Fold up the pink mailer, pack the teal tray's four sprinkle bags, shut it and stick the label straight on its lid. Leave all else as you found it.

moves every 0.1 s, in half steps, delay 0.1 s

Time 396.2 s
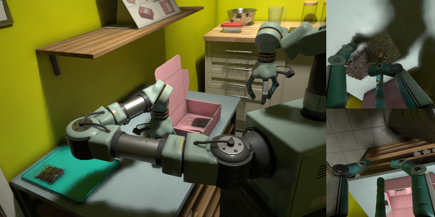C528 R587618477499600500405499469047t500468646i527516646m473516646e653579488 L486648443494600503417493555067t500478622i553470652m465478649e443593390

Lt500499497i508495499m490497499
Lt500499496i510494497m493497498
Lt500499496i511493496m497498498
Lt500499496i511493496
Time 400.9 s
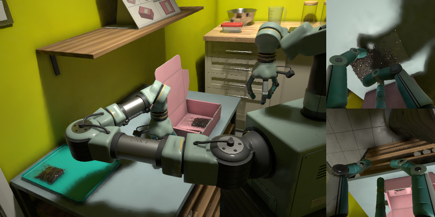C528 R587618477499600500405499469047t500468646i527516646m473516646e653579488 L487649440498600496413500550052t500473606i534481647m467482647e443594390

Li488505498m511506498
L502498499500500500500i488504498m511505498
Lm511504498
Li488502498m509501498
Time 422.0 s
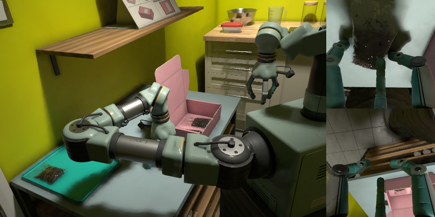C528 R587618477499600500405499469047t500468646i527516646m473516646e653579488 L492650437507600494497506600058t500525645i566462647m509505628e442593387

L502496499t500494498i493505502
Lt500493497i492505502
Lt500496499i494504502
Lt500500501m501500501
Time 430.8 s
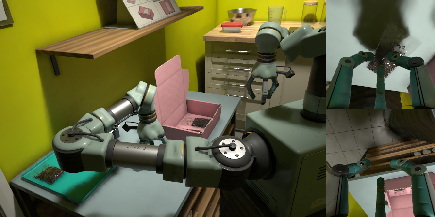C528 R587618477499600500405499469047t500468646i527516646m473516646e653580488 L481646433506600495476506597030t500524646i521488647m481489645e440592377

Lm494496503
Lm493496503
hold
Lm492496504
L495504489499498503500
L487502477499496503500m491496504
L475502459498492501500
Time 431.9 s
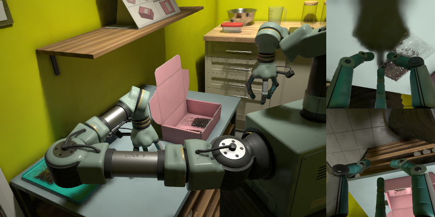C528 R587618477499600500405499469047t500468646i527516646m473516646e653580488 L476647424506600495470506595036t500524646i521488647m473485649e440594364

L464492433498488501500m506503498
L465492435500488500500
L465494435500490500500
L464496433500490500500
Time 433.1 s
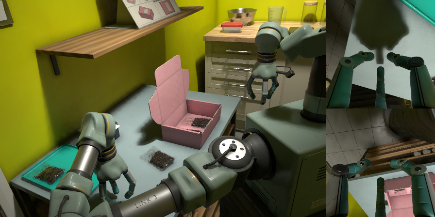C528 R587618476499600500405499469047t500468646i527516646m473516646e653580488 L455646388507600497450506586032t500524646i521488647m479488647e451606322

hold
hold
hold
hold
hold
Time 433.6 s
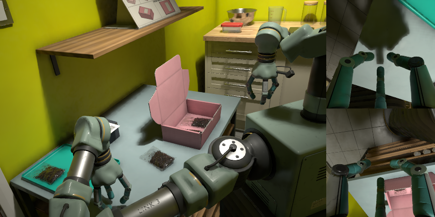C528 R587618477499600500405499469047t500468646i527516646m473516646e653580488 L453646385506600496449507585032t500524646i521488647m479488647e452607319

hold
L504496499
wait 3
L497490502500492500500t500507500i506497500m495497500
L491482504500484500500t500515500i513493500m487493500
L477472513500474500500t500522500i519489500m481489500
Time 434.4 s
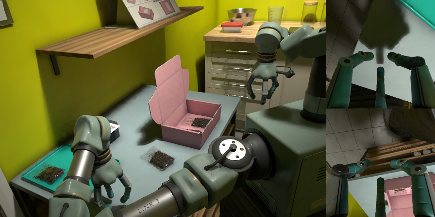C528 R587618477499600500405499469047t500468646i527516646m473516646e653580488 L452645385507600496446507584039t500528647i524486647m477486647e452607320

L468468521500466500500t500525500i522487500m478487500
L460470526500462500500t500520500i518489500m482489499
L456476528501464502500
L453482531501480502500
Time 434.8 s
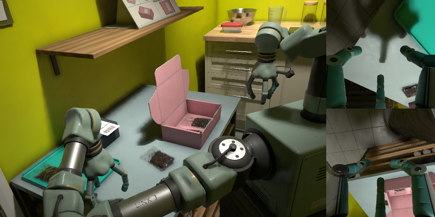C528 R587618477499600500405499469047t500468646i527516646m473516646e653580488 L446640389508600498430507571093t500556647i547473647m453473647e450605323

L450486537501498504500t500501500m498499500
L443488544501510504500
L438488552502514506500
L432490556502514506500
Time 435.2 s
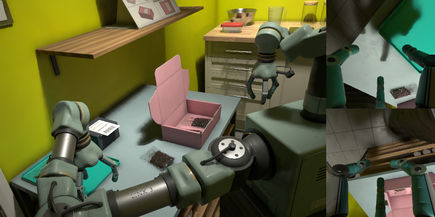C528 R587618477499600500405499469047t500468646i527516646m473516646e653580488 L436638396506600498428506570099t500558647i550471647m450471647e447602330

L428490559502516506500
L427490560502514506500
L426490558503514505500
L426494555502514506500
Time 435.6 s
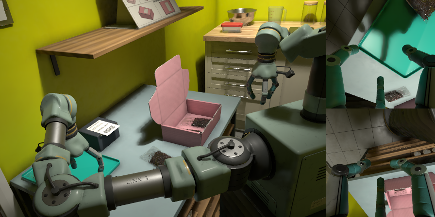C528 R587618477499600500405499469047t500468646i527516646m473516646e653580488 L421637409503600499436503577099t500558647i550471647m450471647e442599345

L426498551502512506500
L426500544502496503500
L425500539504478499500e495484565
L428500535506466498500
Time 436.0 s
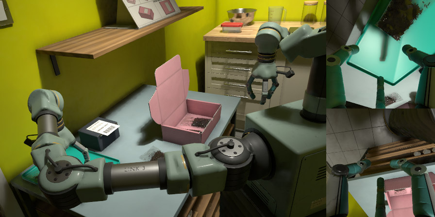C528 R587618477499600500405499469047t500468646i527516646m473516646e653580488 L407638417502600500435501576099t500558647i550471647m450471647e440597358

L428500535506462498500
L430502531506460498500
L431504530503460498500
L443504523504466499500
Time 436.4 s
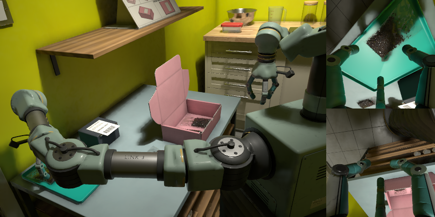C528 R587618477499600500405499469047t500468646i527516646m473516646e654580488 L395638423504600504421501561099t500558647i550471647m450471647e439595367

L459504515503474501500
L479502504503484501500
hold
hold
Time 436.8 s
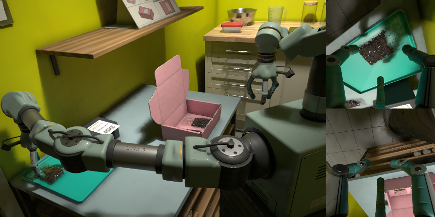C528 R587618477499600500405499469047t500468646i527516646m473516646e654580488 L388640426504600506412501548099t500558647i550471647m450471647e440593379

hold
Lt500490500
Lt500491501
Lt500496502
Lt500489499
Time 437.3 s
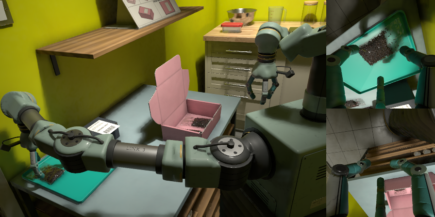C528 R587618477499600500405499469047t500468646i527516646m473516646e654580488 L388640426504600506412500548095t500551647i550471647m450471647e440594379

Lt500489499
Lt500489499
Lt500489498
Lt500489497
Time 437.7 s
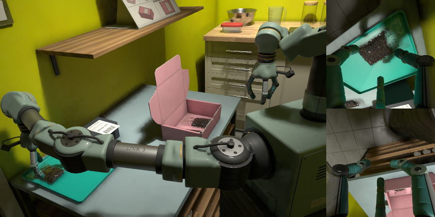C528 R587618477499600500405499469047t500468646i527516646m473516646e654580488 L388640426504600506412500548087t500540647i550471647m450471647e440594379

Lt500489497
Lt500490497
Lt500492498
Lt500493498
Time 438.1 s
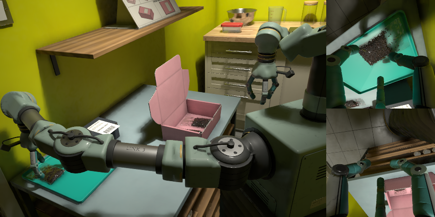C528 R587618477499600500405499469047t500468646i527516646m473516646e654580488 L388640426504600506412500548078t500526643i550471647m450471647e440594379

Lt500493498
L502496499t500488496
L500498500t500488496
L498502501502498499500t500489496
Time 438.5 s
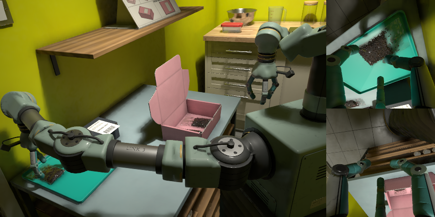C528 R587618477499600500405499469047t500468646i527516646m473516646e654580488 L388640426504600506412500548071t500515641i550471647m450471647e440594379

L498504501t500489496
L501506502502498499500t500489495
L501504502503498501500t500490495
L501504502504496499500t500490494
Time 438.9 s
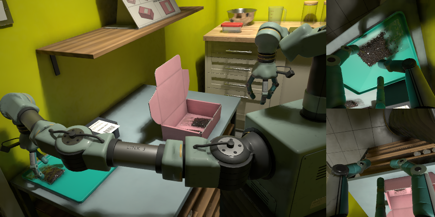C528 R587618477499600500405499469047t500468646i527516646m473516646e654580488 L387641426505600507412501547061t500500635i550471647m450471647e441594380

L498504501t500490494
L498504501t500491494
L499502503502498499500t500491494
Lt500490488
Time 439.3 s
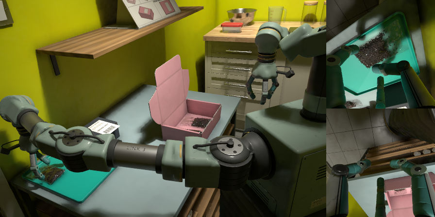C528 R587618477499600500405499469047t500468646i527516646m473516646e654580488 L386642427505599509411500546070t500486627i550471647m450471647e441595381

Lt500493492
Lt500496495
Lt500499497
Lt500499497
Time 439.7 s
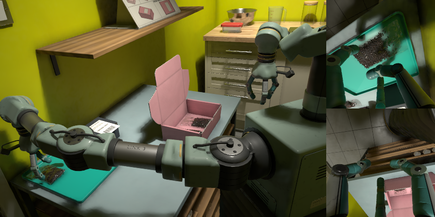C528 R587618477499600500405499469047t500468646i527516646m473516646e654580488 L386643427505599509411501545076t500478618i550471647m450471647e441595382

Lt500499497
L505496497t500499497
L505494497
Lt500501499
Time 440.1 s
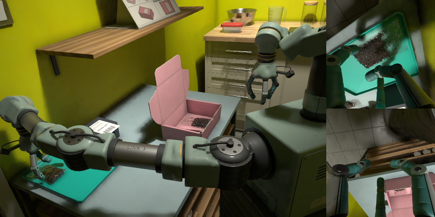C528 R587618477499600500405499469047t500468646i527516646m473516646e654580488 L386643427505599509411501545076t500477613i550471647m450471647e441595381

Lt500501499
Lt500501499
Lt500500498
Lt500500498
L504502499t500500499
L504512499t500500499
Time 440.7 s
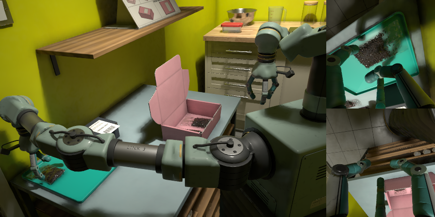C528 R587618477499600500405499469047t500468646i527516646m473516646e654580488 L386642427505599509411501545076t500477611i550471647m450471647e441595381

L504518499t500500499
L504518499
L506512501t500500499
L508504505t500499498
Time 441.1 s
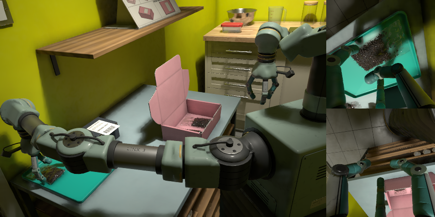C528 R587618477499600500405499469047t500468646i527516646m473516646e654580488 L386646427505599509411501545076t500477609i550471647m450471647e440596381

L510500512
L515500519t500499500
L513500516t500500499
L508500505t500501500
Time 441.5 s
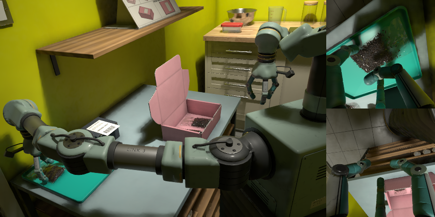C528 R587618477499600500405499469047t500468646i527516646m473516646e654580488 L388647430505599509411501545077t500476608i550471647m450471647e441597381

L503498493t500502501
L500500486t500501500
L500500486
Lt500500499
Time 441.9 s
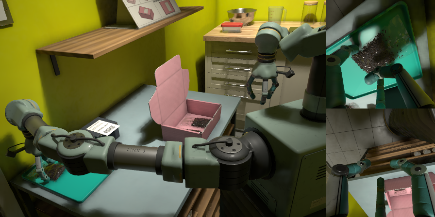C528 R587618477499600500405499469047t500468646i527516646m473516646e654580488 L388647429505599509411501545076t500478608i550471647m450471647e440597380

Lt500500499
Lt500500499
Lt500500499
hold
L501496497500496500500
L498496494498490501500t500499501
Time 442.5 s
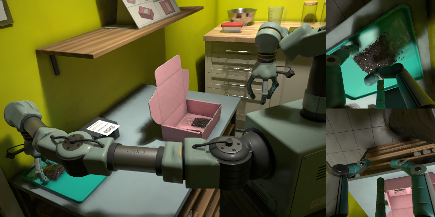C528 R587618477499600500405499469047t500468646i527516646m473516646e654580488 L387648428505599509411501545076t500478606i550471647m450471647e440598380

L495496492498484501500
L493498493498482501500t500499502
L494496494500484500500t500500501
L498496497t500501500
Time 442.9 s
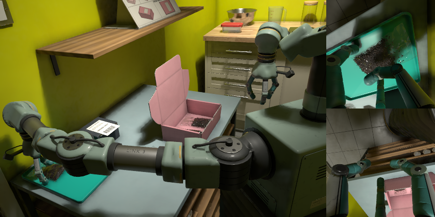C528 R587618477499600500405499469047t500468646i527516646m473516646e654580488 L386648427504599509407501538077t500477607i550471647m450471647e440598380

Lt500501501
Lt500501500
hold
Lt500500499
Lt500500498i494504500m506504500
hold
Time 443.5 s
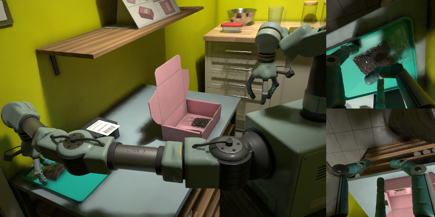C528 R587618477499600500405499469047t500468646i527516646m473516646e654580488 L385648427504599509406501534076t500478608i550471647m450471647e440597381

Li494504500m506504500
Li494504500m506504500
Li494504500m506503500
Lt500499501i494503500m506503500
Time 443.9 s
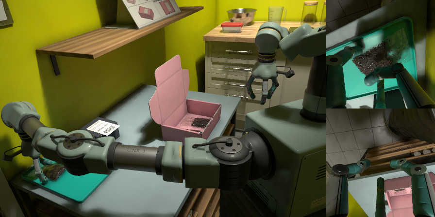C528 R587618477499600500405499469047t500468646i527516646m473516646e654580488 L385648427504599509406501534065t500478606i543475647m457475647e440597381

Li494503499m506503499
L503498498t500499501i493502499m506503499
Lt500500502m506503499
Lt500500502i493500499m507501499
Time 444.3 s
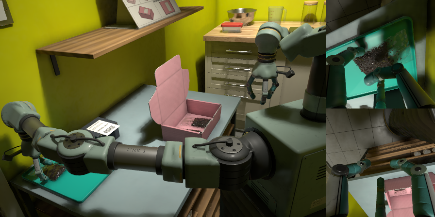C528 R587618477499600500405499469047t500468646i527516646m473516646e654580488 L385648427504599509406501534060t500477607i540478647m460478646e440597381

Lt500500502
Lt500499502m508500499
Lt500499503i495500500m507500500
hold
L504492499t500500499
L504484499501504502500
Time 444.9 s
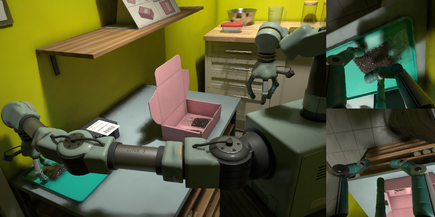C528 R587618477499600500405499469047t500468646i527516646m473516646e654580488 L385647427504599509406501534061t500476612i540478647m460478647e440597381

L508476502501510502500
L512472507501518502500t500500501
L516474513501524502500
L519478519501528502500t500500502
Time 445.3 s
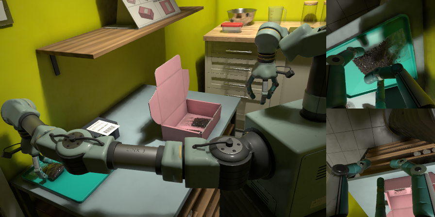C528 R587618477499600500405499469047t500468646i527516646m473516646e654580488 L386644428504599509409500541061t500476611i540477647m461477647e440596381

L520482520501528502500
L519488519501524502500
L514492515501516502500
hold
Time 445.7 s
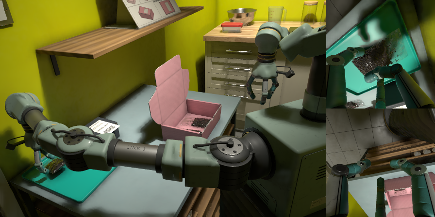C528 R587618477499600500405499469047t500468646i527516646m473516646e654580488 L389642431504599509416499554061t500476612i540477647m461477647e441595382

hold
hold
Lt500500499i510494500m507505500
Li511494500m509506499
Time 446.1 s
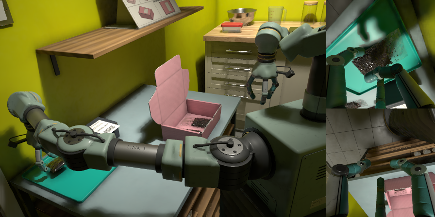C528 R587618477499600500405499469047t500468646i527516646m473516646e654580488 L389642432504599509418498557061t500476612i540477647m461477647e441595382

Lt500501500i511494499
Li511494499
Lt500501498i506496500m502501500
hold
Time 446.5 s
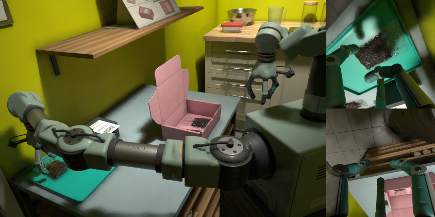C528 R587618477499600500405499469047t500468646i527516646m473516646e654580488 L389642432504599509418498557063t500476612i552470647m469483646e441595382

Lt500500498i503498501
Lt500500498
Li503498501
Li504498500
Lt500500501i504497500
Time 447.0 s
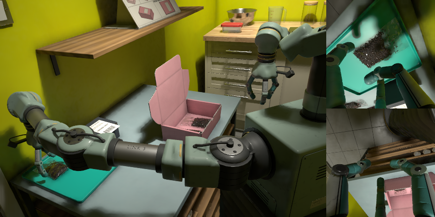C528 R587618477499600500405499469047t500468646i527516646m473516646e654580488 L389642432504599509417499556068t500477608i560466648m470483646e441595382

Li504497500
Lt500500502i504497500
Lt500499500i505498499
L503502498t500500498i504498499
L503506498t500501499
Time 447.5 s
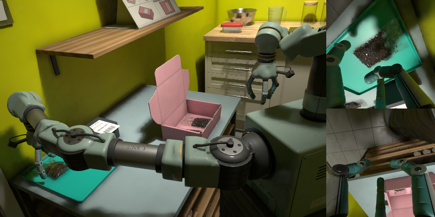C528 R587618477499600500405499469047t500468646i527516646m473516646e654580488 L389642432504599509417498556073t500477610i565462647m470483646e441595382

L502510496t500501499
L504510495t500500498
L504510495t500500498
L503508498
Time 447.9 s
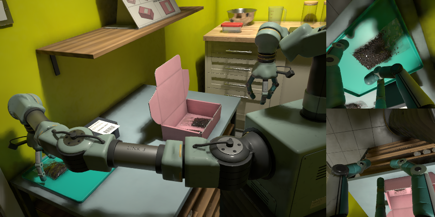C528 R587618477499600500405499469047t500468646i527516646m473516646e654580488 L389644432504599509417499556074t500477607i568461647m470483646e440596381

hold
Lt500500501
hold
Lt500500501
Lt500500501
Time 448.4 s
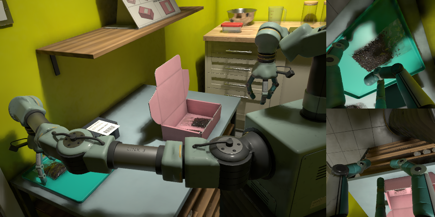C528 R587618477499600500405499469047t500468646i527516646m473516646e654580488 L389645432504599509417498556074t500477607i568461647m470483646e440597381

L504496499500502500500
L510496505497508502500t500500499
L518496512493516504500t500501499
L520496513492520505500
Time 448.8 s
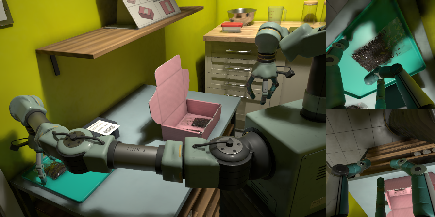C528 R587618477499600500405499469047t500468646i527516646m473516646e654580488 L390645432504600508419499559074t500477607i568461647m470483646e440596381

L518496512490520507500t500501499
L512498507493516504500
L508502502495510503500t500500498
L504512499
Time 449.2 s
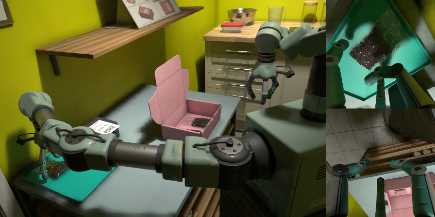C528 R587618477499600500405499469047t500468646i527516646m473516646e654580488 L392646435501600502427500568073t500478606i568461647m470483646e441596383

L503520498
L504516499
Lt500499501
hold
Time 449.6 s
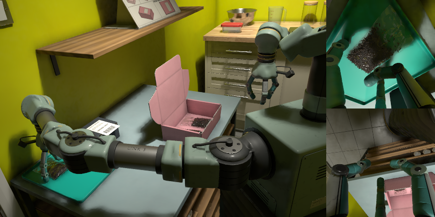C528 R587618477500600500405499469047t500468646i527516646m473516646e654580488 L393649435501600502427500569074t500478605i568461647m470483646e441598382

Lt500499502
hold
Lt500500502
L502498499t500500501
Lt500501500
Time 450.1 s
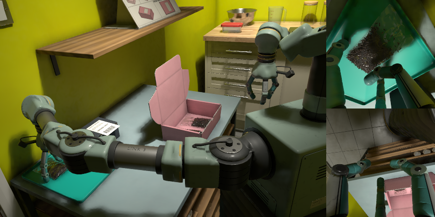C528 R587618477499600500405499469047t500468646i527516646m473516646e654580488 L392649435501600502427500568074t500477608i568461647m470483646e441598382

hold
L503498498
Lt500500499i499500500
hold
Lt500500499i499501501
Lt500500499i498501501m504502501
Li498502500m503501501
Lm503501501
Lt500500501i498501500m503501501
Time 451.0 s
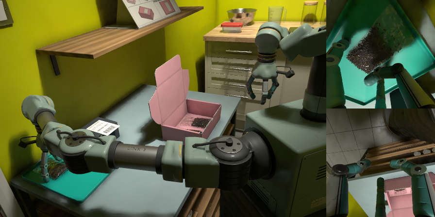C528 R587618477499600500405499469047t500468646i527516646m473516646e654580488 L393649435501600502427500568072t500477605i567461647m472484647e441598382

L502498499m504501500
L502498499500500500500t500499502m504502500
Lm506503499
Lm506504498
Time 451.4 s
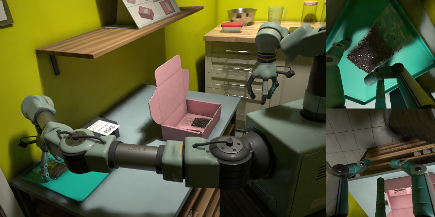C528 R587618477499600500405499469047t500468646i527516646m473516646e653580488 L393649435502600502427500568070t500477607i566462647m474485648e441598383

Lt500501500i499501501m506504498
Lm506503498
hold
Lt500500499m503498499
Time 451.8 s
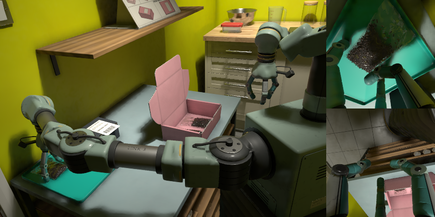C528 R587618477499600500405499469047t500468646i527516646m473516646e653580488 L393649435502600501427500568067t500477607i567462647m478489646e441598383

Lm501496500
Lt500500498m499494500
L505494497m497494501
L514478493502500503500
